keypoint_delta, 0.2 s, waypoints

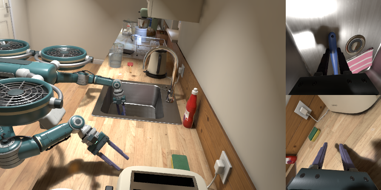R -13 618 637, 81 56 -19, -57 66 -49, 40. L -51 817 1287, 24 96 -13, 97 -24 0, 24. Camera 1576, 5 45 89, 99 -11 0

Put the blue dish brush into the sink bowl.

R500500500 L500498500517496500483505500
